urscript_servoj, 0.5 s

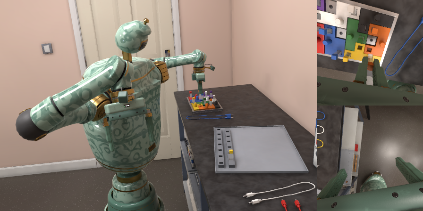R joints 157 83 -115 125 -139 143 -159, 367 -422 301, 24 -20 -95, -62 -78 1, 110. L joints 108 135 -92 115 127 -120 53, 136 607 119, 0 0 -100, 54 -84 0, 12. Torso joints 308. Base. Camera 887 -1104 702, -49 80 -33, 86 49 -9
servoj([2.7451, 1.4469, -2.0148, 2.1739, -2.4333, 2.4903, -2.7833]) # right
rq_move(0) # right
servoj([1.8785, 2.3507, -1.6032, 2.0085, 2.2167, -2.0880, 0.9321]) # left
rq_move(226) # left
set_torso([0.308])
set_base([0.000, 0.000, 0.0000])

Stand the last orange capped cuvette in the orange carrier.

servoj([2.7443, 1.4468, -2.0151, 2.1742, -2.4331, 2.4896, -2.7824]) # right
servoj([1.9042, 2.3641, -1.6398, 2.0007, 2.1786, -2.0782, 0.9124]) # left
rq_move(255) # left
